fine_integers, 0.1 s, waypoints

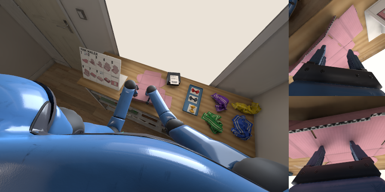R 557 60 19, 33 0 -94, -1 100 0, 80. L 514 211 103, 34 7 -94, 76 57 32, 69. Camera 91 15 883, 45 11 -88, 24 -97 0
55717,5968,1867,-132,28061,30,8004,51372,21072,10280,12973,25339,3178,6916

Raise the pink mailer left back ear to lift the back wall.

55618,5948,1353,-204,28077,-64,8005,52954,21548,10117,11301,26614,2707,7317
